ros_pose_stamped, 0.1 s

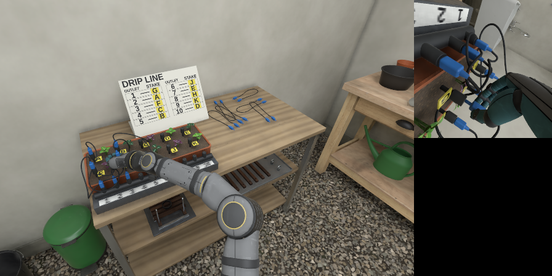R 701 129 984, 94 0 -35, 0 100 0, 7, tips 12 28 104, 18 48 105, 4 49 105. Base. Camera 31 66 1544, 71 -32 -63, -40 -91 0
pose: {position: {x: 0.7012, y: 0.1286, z: 0.9836}, orientation: {x: 0.000, y: 0.820, z: 0.001, w: 0.572}}
gripper: {position: 0.0074}
thumb: {thumb_x: 0.0125, thumb_y: 0.0285, thumb_z: 0.1045}
index: {index_x: 0.0182, index_y: 0.0477, index_z: 0.1052}
middle: {middle_x: 0.0043, middle_y: 0.0492, middle_z: 0.1052}
base: {forward: 0.0000, left: 0.0000, turn_left: 0.000}

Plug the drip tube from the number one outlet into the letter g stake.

pose: {position: {x: 0.7018, y: 0.1269, z: 0.9828}, orientation: {x: 0.000, y: 0.821, z: 0.001, w: 0.571}}
gripper: {position: 0.0000}
thumb: {thumb_x: 0.0168, thumb_y: 0.0461, thumb_z: 0.0978}
index: {index_x: 0.0171, index_y: 0.0365, index_z: 0.1007}
middle: {middle_x: 0.0035, middle_y: 0.0438, middle_z: 0.1030}
base: {forward: -0.0002, left: 0.0001, turn_left: 0.000}
